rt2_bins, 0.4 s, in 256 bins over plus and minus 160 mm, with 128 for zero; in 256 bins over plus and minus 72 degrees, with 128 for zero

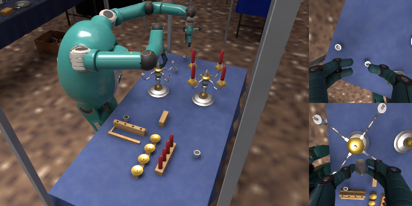R 368 52 1000, 2 1 -100, 99 -16 2, 21, tips 0 -19 145, 12 20 147, -12 19 146. L 545 389 966, 0 0 -100, 12 -99 0, 30, tips 0 24 129, 12 -23 130, -12 -23 130. Base. Camera 516 -1295 1883, -10 75 -66, 99 12 -2

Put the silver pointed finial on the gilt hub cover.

0 122 146 132 128 129 135 242 128 128 128 128 128 128 128 128 128 128 128 128 128 128 128 194 128 128 128 128 128 128 128 128 128 128 128 128
